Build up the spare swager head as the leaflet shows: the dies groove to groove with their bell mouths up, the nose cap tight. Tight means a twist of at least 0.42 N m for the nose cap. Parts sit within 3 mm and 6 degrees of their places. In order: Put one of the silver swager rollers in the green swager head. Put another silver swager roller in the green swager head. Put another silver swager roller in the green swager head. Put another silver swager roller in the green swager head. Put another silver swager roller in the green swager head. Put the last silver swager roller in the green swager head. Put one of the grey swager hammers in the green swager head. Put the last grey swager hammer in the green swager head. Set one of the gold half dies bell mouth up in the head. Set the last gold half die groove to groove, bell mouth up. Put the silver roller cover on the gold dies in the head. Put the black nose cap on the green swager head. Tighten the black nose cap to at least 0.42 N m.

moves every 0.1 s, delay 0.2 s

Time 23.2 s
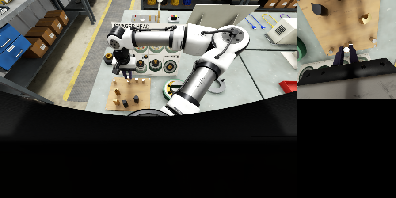C563 R477618350501600500400501504018e562551321 E500563

R544500501
R544499500e525502466
R544500500
R544500501
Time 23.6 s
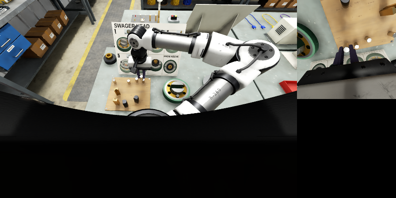C563 R496618351501600500400501504018e575552307 E500563

R544501502e518504467
R544501502
R544501502e513503469
R544500502
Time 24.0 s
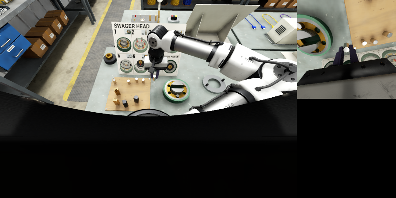C563 R515618351501600500400501504018e584554292 E500563

R545499502
R544500502e508503475
R540505503
R533510503
